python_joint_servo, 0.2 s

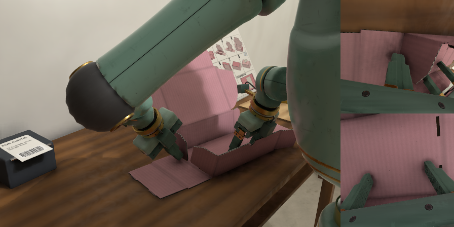R joints 8 -3 -52 98 20 -103 70, 331 43 17, 34 9 -94, 24 -97 0, 89. L joints 19 55 -47 98 101 -57 40, 368 225 27, 10 -60 -79, 13 -78 61, 0. Torso joints 390. Base. Camera -317 619 463, 81 -44 -38, -48 -88 0
right.servo_j([0.140, -0.051, -0.914, 1.703, 0.355, -1.803, 1.224])
right.gripper.move(0.089)
left.servo_j([0.331, 0.956, -0.824, 1.719, 1.756, -0.994, 0.703])
left.gripper.move(0.000)
torso.move(0.390)
base.move(0.000, 0.000, 0.000)

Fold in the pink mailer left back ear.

right.servo_j([0.147, -0.047, -0.919, 1.661, 0.347, -1.767, 1.232])
left.servo_j([0.333, 0.957, -0.835, 1.741, 1.723, -0.993, 0.743])
